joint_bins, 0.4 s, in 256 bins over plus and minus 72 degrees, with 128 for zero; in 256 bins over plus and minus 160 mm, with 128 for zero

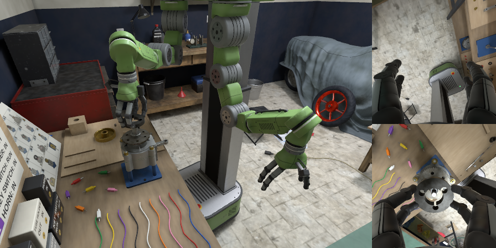R joints -42 28 63 22 117 150 -60, 485 166 255, 1 -1 -100, -76 -64 0, 64, tips 19 -40 145, 18 40 143, -18 40 143, -18 -40 142. L joints 85 1 17 101 76 -165 139, 114 573 70, 0 0 -100, 85 -53 0, 126, tips 18 74 147, 18 -74 147, -18 -74 147, -18 74 147. Torso joints 719. Base. Camera 693 832 645, -47 -71 -52, -83 55 -1

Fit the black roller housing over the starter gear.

128 123 120 138 134 120 134 101 128 128 128 128 128 128 128 128 128 128 128 128 128 128 128 128 128 128 128 255 128 128 128 128 128 128 128 128 128 128 128 128 128 128 128 128
